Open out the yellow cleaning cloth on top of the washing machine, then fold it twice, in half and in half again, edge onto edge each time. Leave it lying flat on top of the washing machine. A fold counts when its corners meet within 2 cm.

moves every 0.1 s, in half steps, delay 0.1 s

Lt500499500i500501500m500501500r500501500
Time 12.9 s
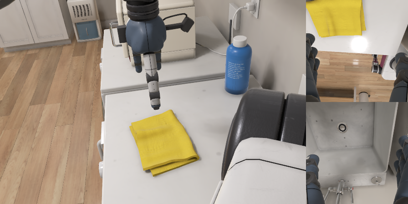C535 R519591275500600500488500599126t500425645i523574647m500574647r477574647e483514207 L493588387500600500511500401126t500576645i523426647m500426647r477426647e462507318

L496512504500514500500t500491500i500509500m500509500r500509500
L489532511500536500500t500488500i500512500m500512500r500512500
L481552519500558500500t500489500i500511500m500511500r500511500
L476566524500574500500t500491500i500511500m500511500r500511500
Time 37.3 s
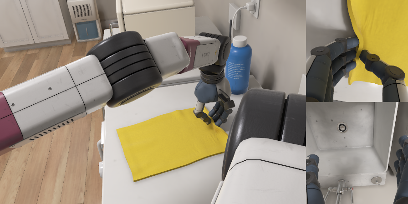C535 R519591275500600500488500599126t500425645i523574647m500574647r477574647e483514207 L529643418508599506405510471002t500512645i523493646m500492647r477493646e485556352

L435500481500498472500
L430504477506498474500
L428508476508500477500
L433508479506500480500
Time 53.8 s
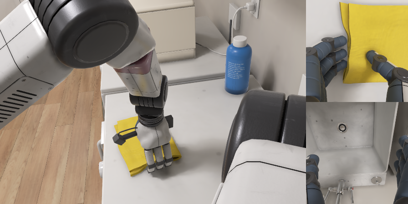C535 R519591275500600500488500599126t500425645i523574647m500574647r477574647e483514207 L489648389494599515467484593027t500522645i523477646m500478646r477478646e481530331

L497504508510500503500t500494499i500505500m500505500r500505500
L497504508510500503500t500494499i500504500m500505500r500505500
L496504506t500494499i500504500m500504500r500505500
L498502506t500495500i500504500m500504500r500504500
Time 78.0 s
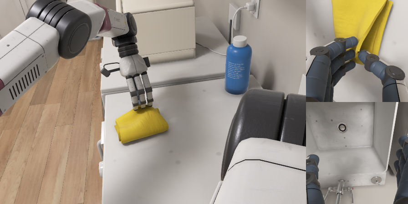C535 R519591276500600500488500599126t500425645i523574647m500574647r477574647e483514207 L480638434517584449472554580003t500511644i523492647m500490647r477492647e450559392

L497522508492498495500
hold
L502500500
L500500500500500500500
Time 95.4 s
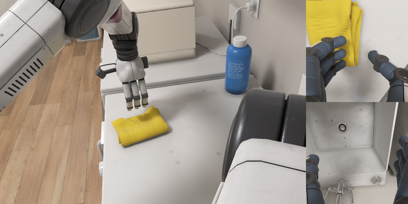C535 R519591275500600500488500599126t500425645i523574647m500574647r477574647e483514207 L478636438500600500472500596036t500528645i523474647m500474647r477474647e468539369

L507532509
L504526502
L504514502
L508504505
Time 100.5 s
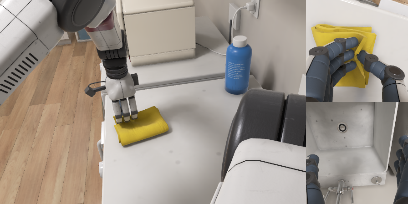C535 R519591275500600500488500599126t500425645i523574647m500574647r477574647e483514207 L469640426500600500473499596002t500508643i523494645m500489647r477494645e467531365

L502520502t500497499m500505498
L500520500t500498500i500499501m500505499r500499501
Lt500499500m500504499
L500504500
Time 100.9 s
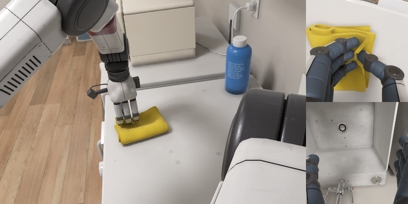C535 R519591275500600500488500599126t500425645i523574647m500574647r477574647e483514207 L469644426500600501473499596003t500509644i523494645m500489647r477494645e467534366

Lt500499500r500499501
Lt500500501i500499501
Lt500501500m500503499
L498500504502500500500t500504501i500495501m500499500r500495501
L497500508t500512501i500487501m500491500r500487501e494496504
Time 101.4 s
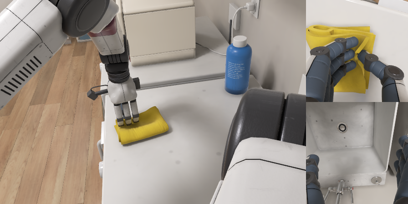C535 R519591275500600500488500599126t500425645i523574647m500574647r477574647e483514207 L469644426500600501473499596004t500510644i523493646m500489647r477493646e467534366

L497500510t500516500i500484500m500486499r500483500
L499500508t500514500i500485500m500487499r500484500
L497500508i500488500r500487500
L497500508i500491500m500496500r500490500
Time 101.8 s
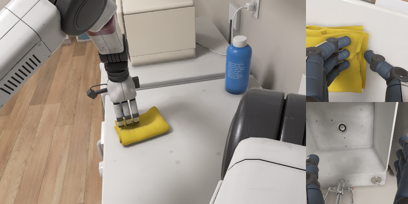C535 R519591275500600500488500599126t500425645i523574647m500574647r477574647e483514207 L468644428500600501473498596032t500525645i523476647m500475646r477475646e466534367

L497500508i500493500
L500502506r500497500
L500502504i500498500r500502500
L500500504r500504500
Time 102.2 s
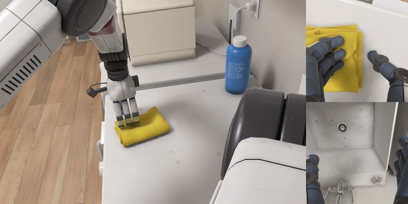C535 R519591275500600500488500599126t500425645i523574647m500574647r477574647e483514207 L468644430500600501473498596036t500527645i523470647m500474646r477470646e466535368

Li500501500
Li500502500
Li500504500
hold
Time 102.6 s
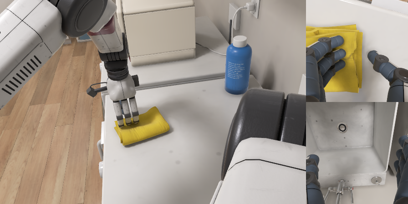C535 R519591275500600500488500599126t500425645i523574647m500574647r477574647e483514207 L468644430500600501473499596036t500527645i523471647m500474646r477473646e466535368

hold
hold
L500498500i500501500
L500496500i500501500
L500496500
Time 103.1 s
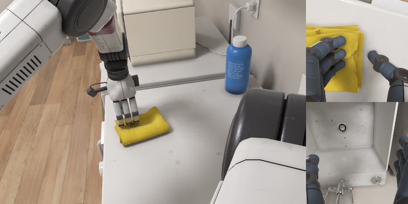C535 R519591275500600500488500599126t500425645i523574647m500574647r477574647e483514207 L468644430500600501473498596036t500527645i523473647m500474646r477473646e466534368

L500494500
L500492500
L498490500
L498488500
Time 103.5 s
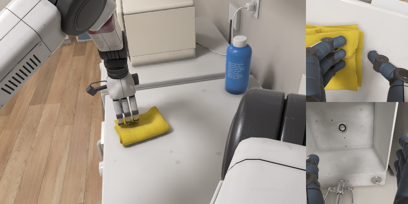C535 R519591275500600500488500599126t500425645i523574647m500574647r477574647e483514207 L468642430500600502473498596036t500527645i523474646m500474646r477474646e466534368

L500484500
L502476500
L502468500
L500460500
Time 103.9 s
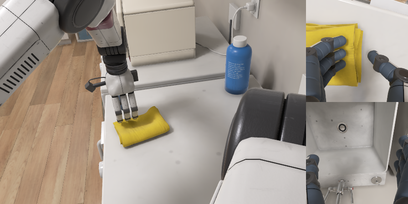C535 R519591275500600500488500599126t500425645i523574647m500574647r477574647e483514207 L468638430500600502473498596036t500527645i523474646m500474646r477474646e465531366

L498460500
L500466500e493482491
L502476500
L500488500
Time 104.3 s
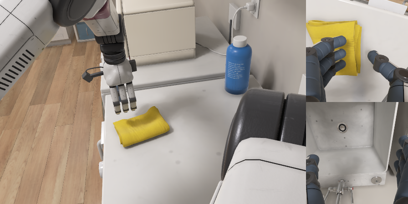C535 R519591275500600500488500599126t500425645i523574647m500574647r477574647e483514207 L468630430500600502473498596036t500527645i523474646m500474646r477474646e464527363

hold
L500498500
hold
hold
hold
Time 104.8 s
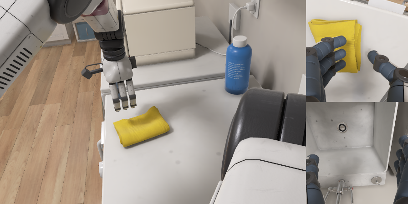C535 R519591275500600500488500599126t500425645i523574647m500574647r477574647e483514207 L468629430500600502473498596036t500527645i523474646m500474646r477474646e464527363

L498520496490496497500t500498499i500501500m500501500
L497540492480492494500t500494499i500503500m500502500r500502500
L497552490475492492500t500498500i500501500m500501500r500501500
L497554490477492492500t500496499i500502500m500502500r500502500
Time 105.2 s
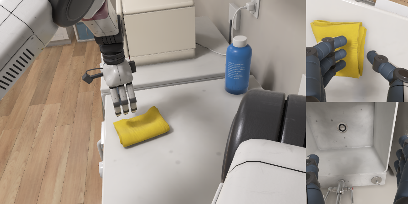C535 R519591276500600500488500599126t500425645i523574647m500574647r477574647e483514207 L468637428504599488469513594032t500524644i523476646m500475646r477475646e462532370

L497544492484494495500t500502500i500499500m500500501r500501500
L498534494m500500501e492518519
L500526496t500503501i500499500m500499500e495510512
L500520500
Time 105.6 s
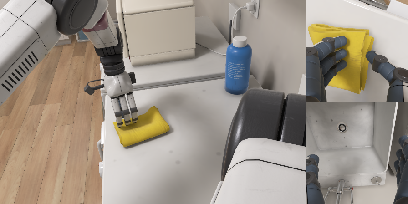C535 R519591275500600500488500599126t500425645i523574647m500574647r477574647e483514207 L467644427506598483467518593033t500525644i523475646m500475647r477476646e460537375

L500512502m500500499
hold
hold
hold
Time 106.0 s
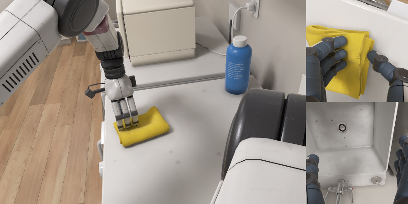C535 R519591275500600500488500599126t500425645i523574647m500574647r477574647e483514207 L467645427506598483467518593034t500527645i523475646m500475646r477475646e461538376

L502500494498500498500t500495500i500504500m500504500r500503500
L505500490494500498500i500505500r500504500
L503498490t500495500m500504500r500504500
L503498492t500495500i500505500m500504500r500504500
L503498492t500495500i500505500m500504500r500504500
